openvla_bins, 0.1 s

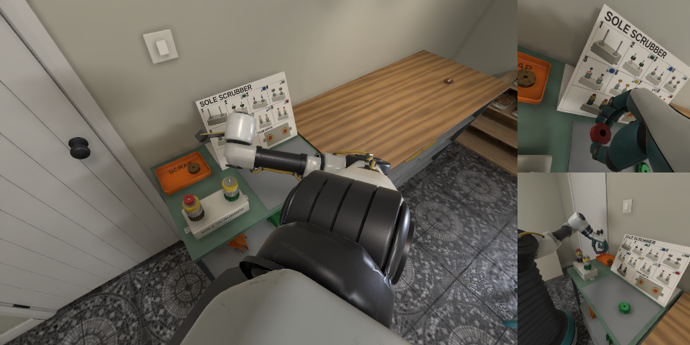R -78 -71 754, 0 60 80, -17 -79 59, 25, tips 15 28 124, 24 68 125, 6 68 125, -10 41 57, -22 41 51. Base. Head -57 52. Camera 750, 0 -61 -79

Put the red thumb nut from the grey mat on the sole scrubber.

125 139 115 128 125 125 27 128 128 128 128 128 128 128 128 128 127 129 127 128 129 127 128 128 128 128 128
